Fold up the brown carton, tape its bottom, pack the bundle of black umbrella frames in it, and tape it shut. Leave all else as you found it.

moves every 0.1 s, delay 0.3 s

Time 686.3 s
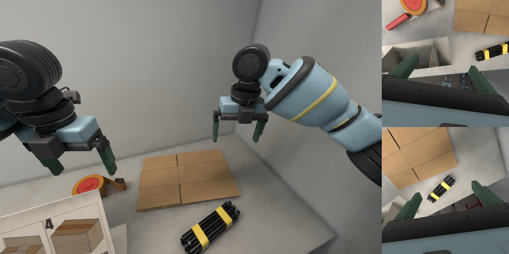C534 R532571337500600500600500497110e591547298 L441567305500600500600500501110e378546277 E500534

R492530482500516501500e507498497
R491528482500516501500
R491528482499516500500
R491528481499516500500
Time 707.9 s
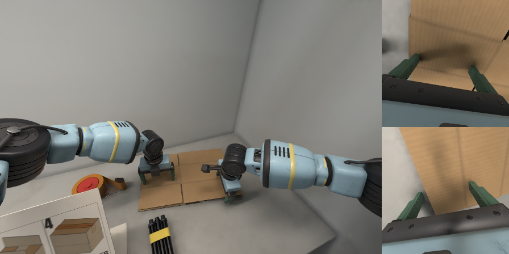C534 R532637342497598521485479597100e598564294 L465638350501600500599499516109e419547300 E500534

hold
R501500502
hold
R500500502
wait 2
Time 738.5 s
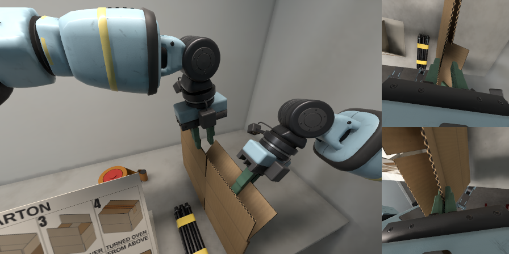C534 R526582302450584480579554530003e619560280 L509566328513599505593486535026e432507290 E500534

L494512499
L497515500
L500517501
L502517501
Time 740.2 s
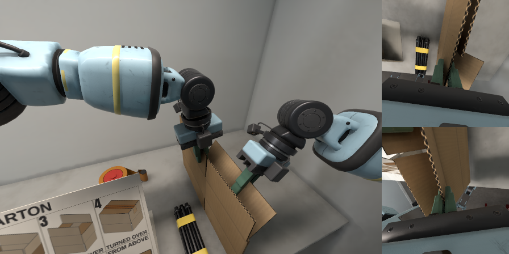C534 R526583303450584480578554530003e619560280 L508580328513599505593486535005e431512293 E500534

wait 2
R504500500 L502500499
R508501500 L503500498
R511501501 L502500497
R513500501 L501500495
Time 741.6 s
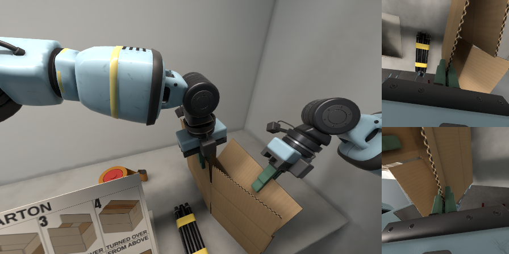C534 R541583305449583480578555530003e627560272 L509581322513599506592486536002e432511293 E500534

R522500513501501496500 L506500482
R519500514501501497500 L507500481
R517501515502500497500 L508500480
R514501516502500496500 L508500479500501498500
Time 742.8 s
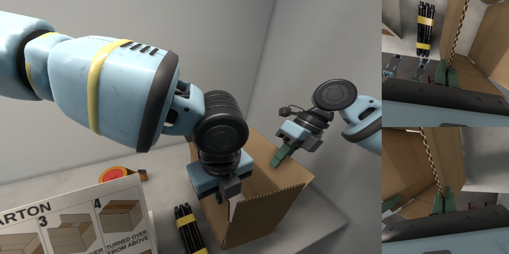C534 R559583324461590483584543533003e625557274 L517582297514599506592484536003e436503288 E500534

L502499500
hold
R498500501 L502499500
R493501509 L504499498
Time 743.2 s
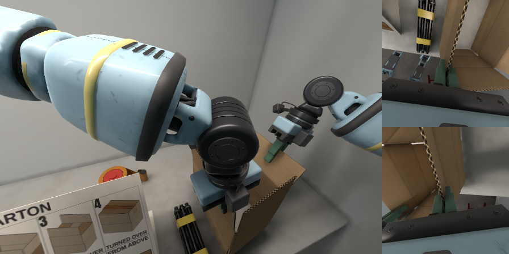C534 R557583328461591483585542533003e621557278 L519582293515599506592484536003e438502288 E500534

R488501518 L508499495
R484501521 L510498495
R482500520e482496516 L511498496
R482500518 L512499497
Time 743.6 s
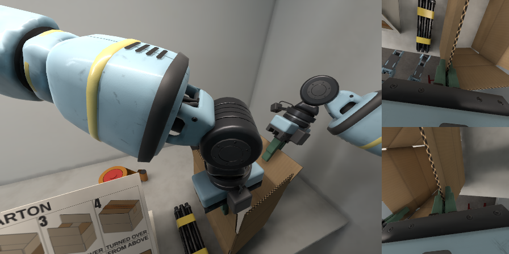C534 R555583331462591483585542533003e620557280 L520582292514599506592484536003e439502288 E500534

R482500515 L513499499501501498500e509498498
R482499513 L513498500
R483499511 L514498501
R485500507 L513499501
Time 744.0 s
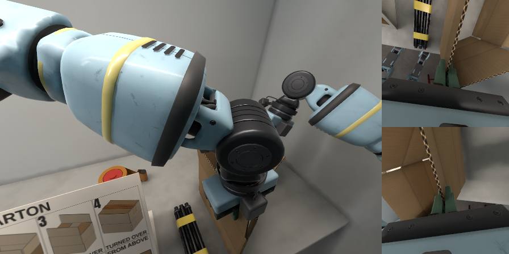C534 R549582339462591483585542533003e612555286 L524581290514599505592485536003e443502287 E500534

R487500504 L513499500
R489500502 L510498499
R491500500 L507498500
hold
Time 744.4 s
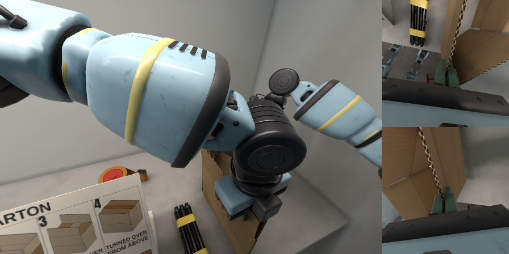C534 R543582343464591482584541535003e605554291 L529582290513599506592486538003e448502287 E500534

hold
hold
R499500499501504504500 L500498502
R505501496 L496499503500503497500
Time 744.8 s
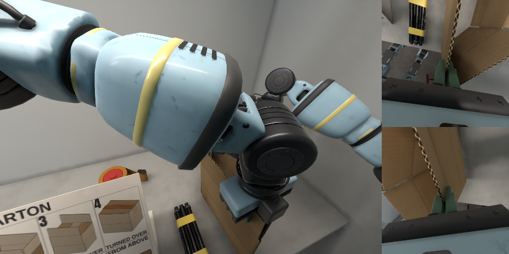C534 R542582343464592482585540535004e603554292 L530582289513599506592486538004e450502286 E500534

R510502493 L492500505500503499500
R513503490500502503500 L489501506500503500500
R516503487499500503500 L486501509500501501500
R516502484499500503500 L486501511501500501500
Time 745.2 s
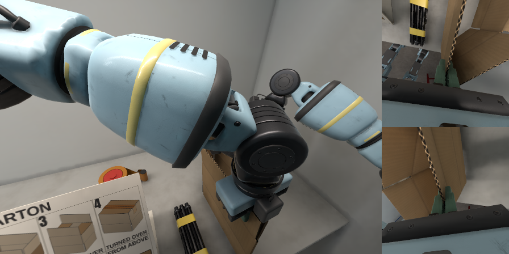C534 R545583343462591484585541533003e605555291 L528582289513599505592486537003e448502287 E500534

R515501482499500503500 L487501513501500502500
R513501481 L489502513500501502500
R510502481499500502500 L491502513500501502500e495501501
R508502482 L492502514
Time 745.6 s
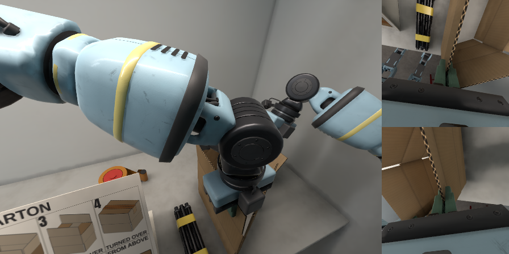C534 R552584337459590484584544532003e613557285 L522582292511599503593489536003e444503288 E500534

R506502484499499502500 L495501512500500501500
R504501487e509499491 L497501510
hold
R499500497 L499501503
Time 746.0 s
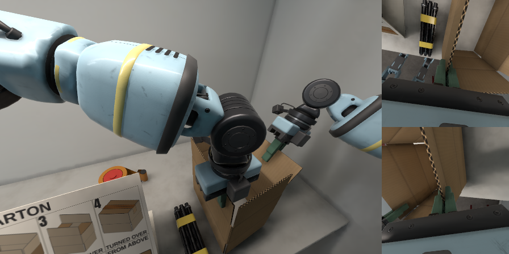C534 R557584330458589484583545532003e621559279 L518583298507600502593493536003e441504289 E500534

R498500498499500501500
hold
R498501500
R499504500498500502500 L500504501
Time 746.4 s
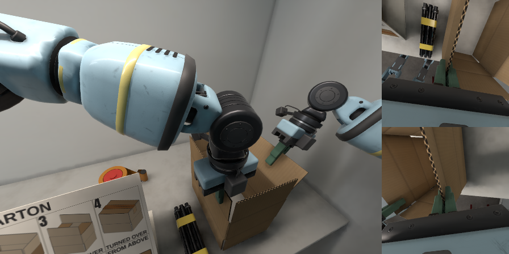C534 R558585328457589483583546532003e623558276 L518583299506600502593493536003e441505289 E500534

R500506500498500504500 L500506501501501498500
R500505499 L500506501
R499503499497499501500
hold
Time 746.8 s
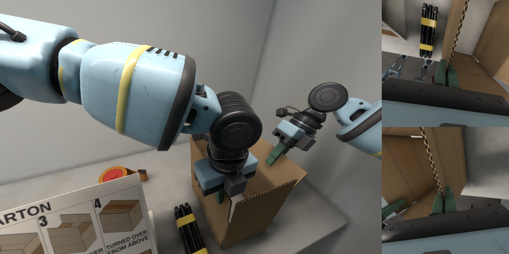C534 R558585328455588484582548532003e624559276 L518584299506600503593493536003e441505290 E500534

hold
L500504501499500499514
L500504501499500499511
hold
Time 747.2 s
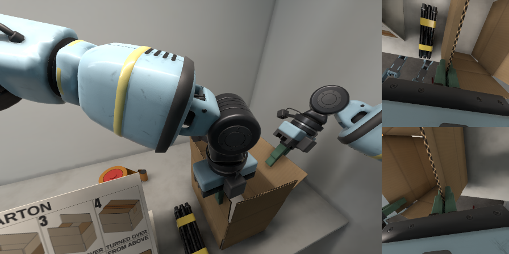C534 R559586328453587483581550531003e624560275 L518584299507600504593492536003e441505290 E500534

L499502501
L498501503
L494500514
L490500527
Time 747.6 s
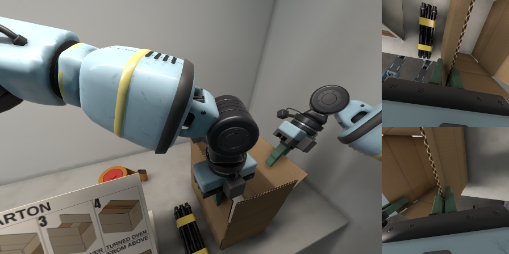C534 R559586328453586483581550531003e624560275 L518585299508600503593492536014e441505290 E500534

L487500535500500500505e490508505
L487500536
L489499528500500500496
R499502499 L492500518
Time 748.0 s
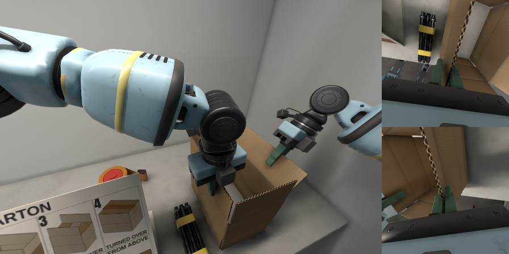C534 R559586328453586483581550531003e624560275 L515585307508600503593491536014e438508291 E500534

L496500509
hold
hold
L500500500500500500486
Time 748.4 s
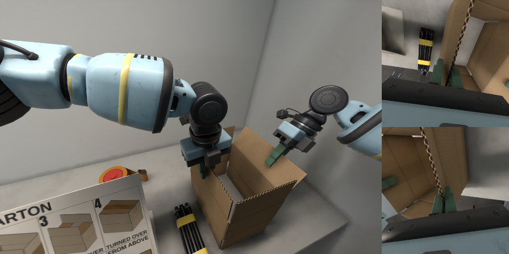C534 R558586328453586483581550531003e624560275 L510585318508600503593492536013e435511293 E500534

hold
hold
hold
hold
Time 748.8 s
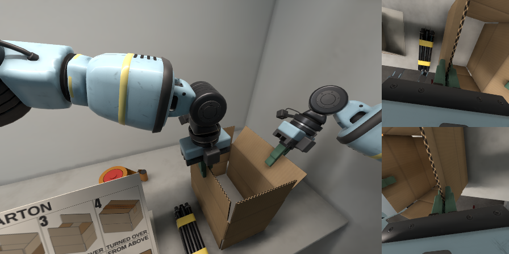C534 R558586328453586483581550531003e624560275 L510585318508600503593492536003e435512293 E500534

hold
R499502499498499499527
hold
hold
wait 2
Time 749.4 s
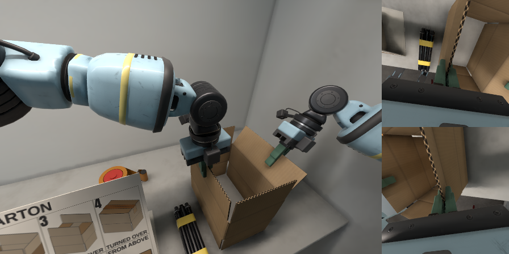C534 R558586328453587482581550531011e624560275 L510585318508600503593492536003e435511293 E500534

hold
hold
hold
R508485503
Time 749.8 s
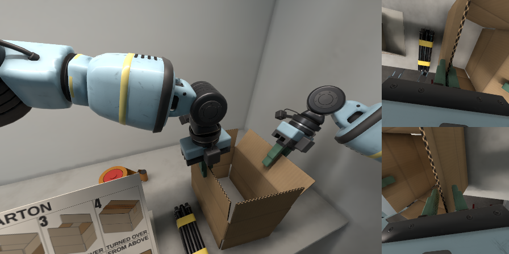C534 R558587328454587481581550531030e624560275 L510585318508600503593492536003e435511293 E500534

R515471506
R513468509501500499500
R505473511501500497504
R492479517502500494500
R481485522503500492503
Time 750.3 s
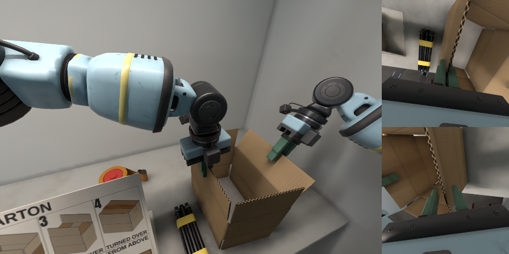C534 R562580329454587481581550531030e624557276 L510585318508600503593492536003e435511293 E500534

R474489523504500491500e472480524
R472490523505500490503e471474521
R471490525505501490500
R473492524504501491500
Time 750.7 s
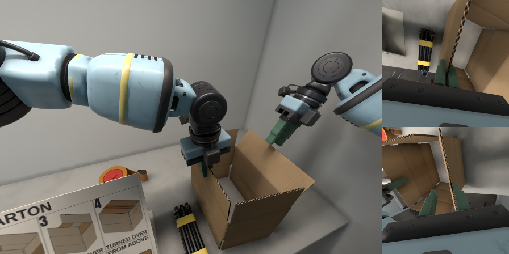C534 R559571336460590484584543532037e616551284 L510585318508600503593492536003e435512293 E500534

R483497515502500494500
hold
hold
R501500500
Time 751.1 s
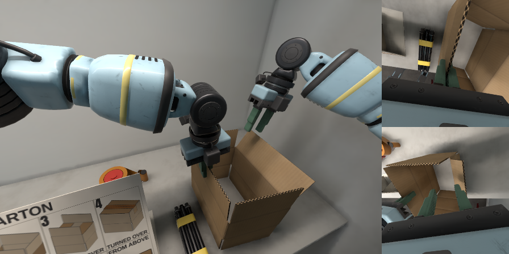C534 R547567347474596490590528534040e601542293 L510586319508600503593492536003e435512294 E500534

R500500498501500500493
R504500483501500498500e517497491
R510501467501500496492e530492483
R513501460502500496500
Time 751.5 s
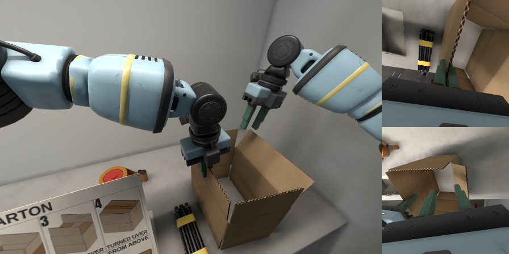C534 R545567348476597490590526535040e599541294 L510586319508600503593492536003e435512294 E500534

R512500459502500496493
R511500460501500496500
R510501460501500496493e522497481
R511500460501500495500
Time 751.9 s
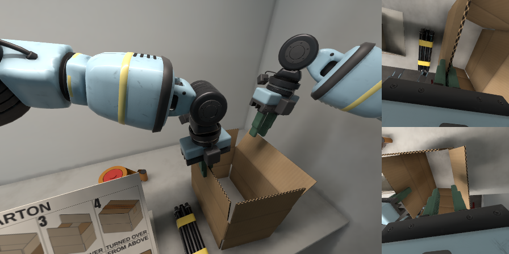C534 R549566336480598493591521535026e610539288 L510585318508600503593492536003e435511293 E500534

R511500460501500495496
R506503460501500495500
R500504460501500495493
R493505461501500494500
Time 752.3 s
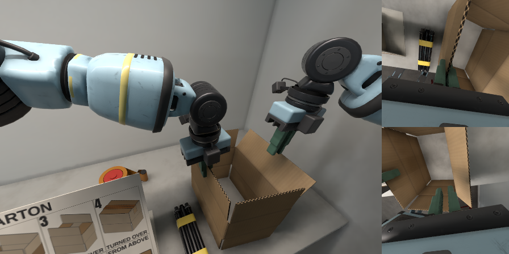C534 R554567319487599496593513536012e620539280 L510585319508600503593492536003e435512293 E500534

R489506464501500494500
R490510473501500496500
R493514483500500497500e499499502
R497518493
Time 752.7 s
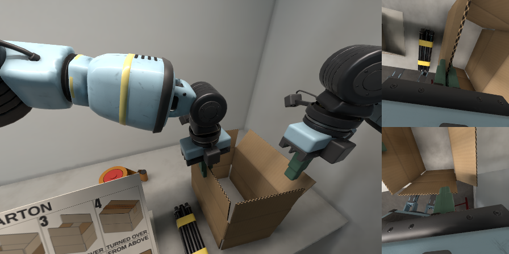C534 R554568301495600499593505536000e624538275 L510585319508600503593492536003e435512293 E500534

R499518500
R500512502
hold
hold
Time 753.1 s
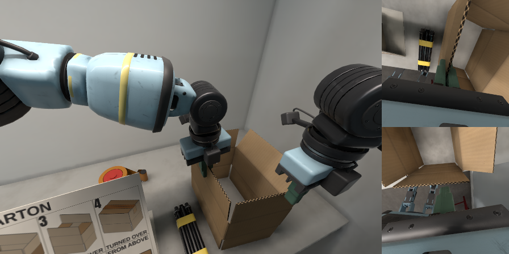C534 R551574293500600500593500535000e623538276 L510585318508600503593492536003e435511293 E500534

hold
R499500503
R498500506
R496500511
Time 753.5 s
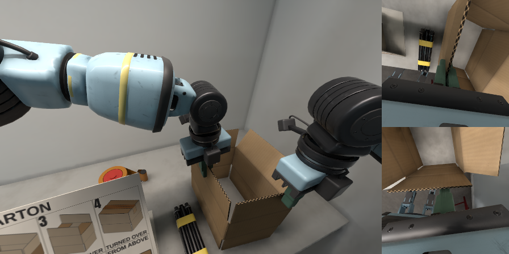C534 R551577293500600500593500536000e624539276 L510585318508600503593492536002e435511293 E500534

R494500516
R492502520
R492504521
R491506521
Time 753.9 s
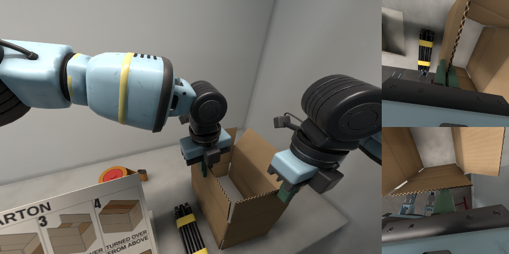C534 R550577296500600500593500535000e622540277 L510585318508600503593492536002e435511293 E500534

R491509520
R492511519
R494513518501500500500
R495514515
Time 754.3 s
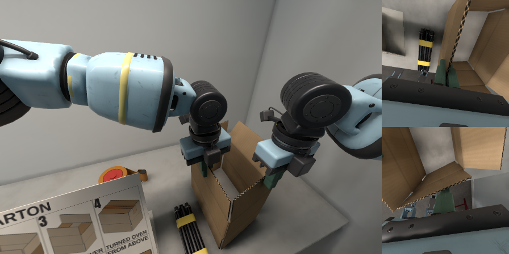C534 R546579306500600499593500536000e617541282 L510585318508600503593492536002e435511293 E500534

R497519514
R496517511
R497517508e497504502
R498518506
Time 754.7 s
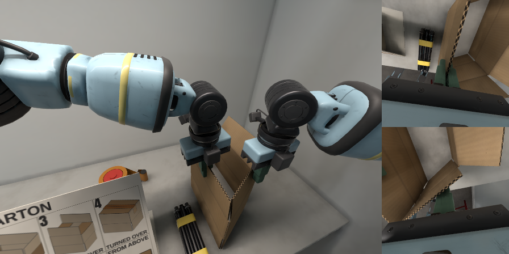C534 R543584313500600499593500536000e614543285 L510585318508600503593492536003e435511293 E500534

R499517504
R499512502 L501500500
hold
hold
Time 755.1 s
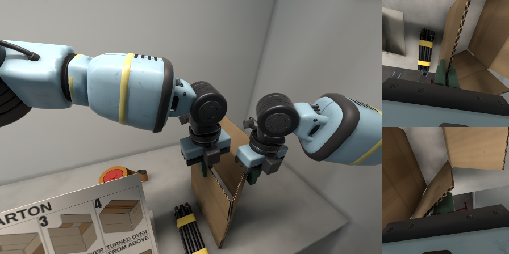C534 R542592317500600500593500536000e612546287 L510585319508600503593492536003e435511293 E500534

hold
R504497490
R508494480
R509492476
R508492476
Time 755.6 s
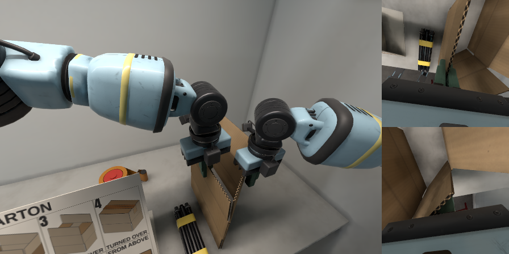C534 R542594317500600500593500536000e612548287 L510585318507600503593492536003e435511293 E500534

R508492476
R509492476
R509490477
R508488479
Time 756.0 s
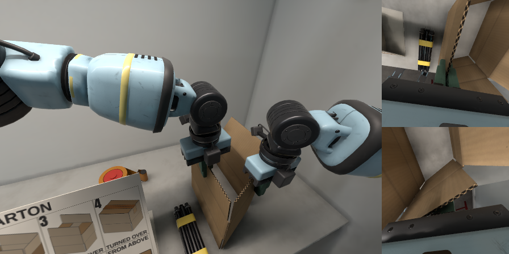C534 R545591307500600500593500536000e618547282 L510585318508600503593492536003e435512293 E500534

R506485481
R505481484
R502476491e501484497
R498472499
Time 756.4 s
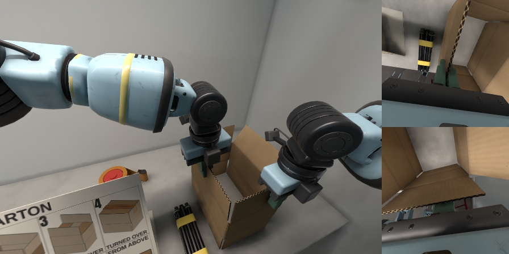C534 R549587297500600500594500535000e623545278 L510585318508600503593492536003e435512293 E500534

R495475507
R494481511
R496490508
hold
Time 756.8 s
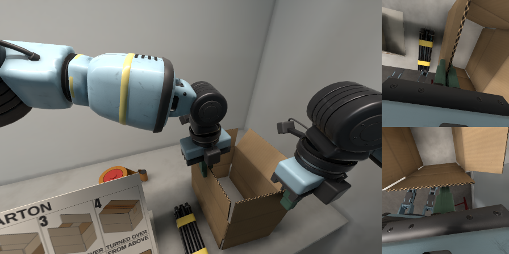C534 R550576293500600500593500535000e623539276 L510585318508600503593492536002e435512293 E500534

hold
hold
hold
R499506504
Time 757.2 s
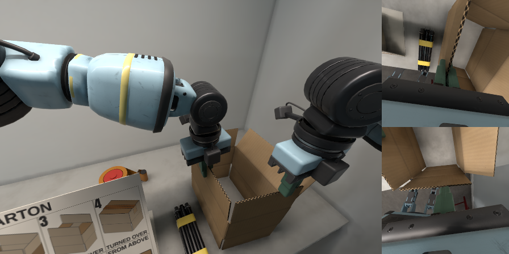C534 R549571296500600500593500536000e621537279 L510585318508600503593492536002e435511293 E500534

R498511507
R497510506
R497507505
R497507506
R496508507
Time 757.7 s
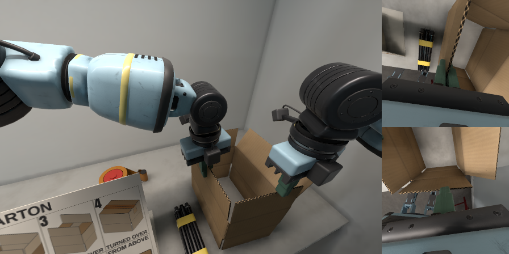C534 R548574298500600500593500535000e620538279 L510585318508600503593492536002e435512293 E500534

R496508509
R495509511
R494509512
R493509512
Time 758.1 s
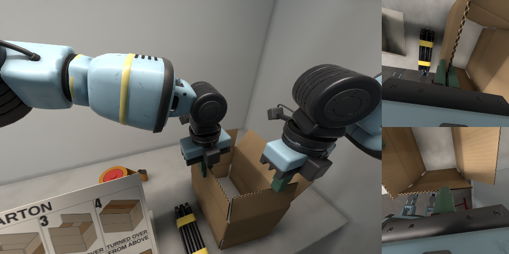C534 R547574301500600501594500535000e619539281 L510585319507600503593492535002e435512294 E500534

R493510513
R492511514
R492513514
R492516515
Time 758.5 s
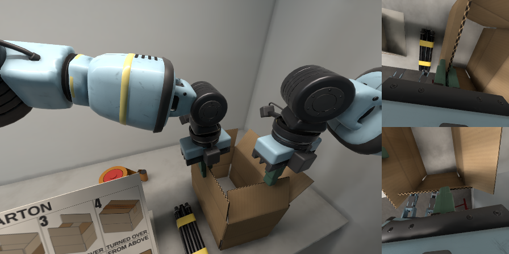C534 R545576306501600500594499535000e616539283 L510585318507600502593493535003e435512293 E500534

R492518514
R493518512
R495513507
hold
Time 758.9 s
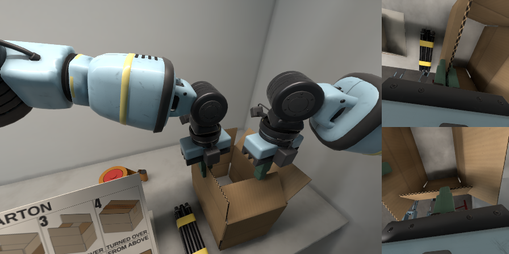C534 R543580313501600500594499535000e613542286 L510585318507600502594493534003e435512293 E500534

hold
hold
R499504502498500506500
R498507505496500511500e511508493
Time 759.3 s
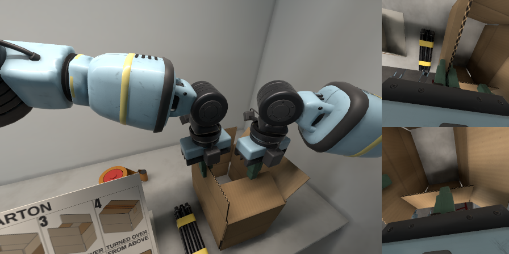C534 R541585316501600500594499535000e611544288 L510585318507600502594493534003e435512293 E500534

R498512506495500511500
R498515506496499509500
R498517505498500506500
R498519503
